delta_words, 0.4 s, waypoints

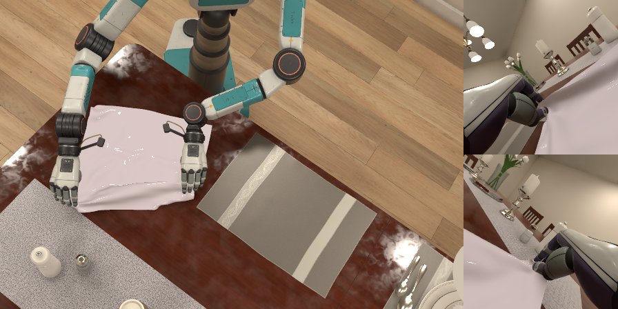R -280 1507 497, 0 85 -53, 0 -53 -85, 0, tips 16 42 123, 21 53 120, 4 50 124, -13 47 120, -28 50 106. L 45 1520 561, 0 79 -61, 1 61 79, 0, tips 16 -45 122, 20 -61 122, 4 -53 124, -12 -51 120, -28 -53 107. Camera 1557, 11 91 40, 99 -12 0

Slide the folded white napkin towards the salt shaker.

R down 3 near 4 tipaway 0t501515494i500495498m501494497r500500500 L right 0 tipleft 1t500490496i501504499m500506497r500500500l500500500
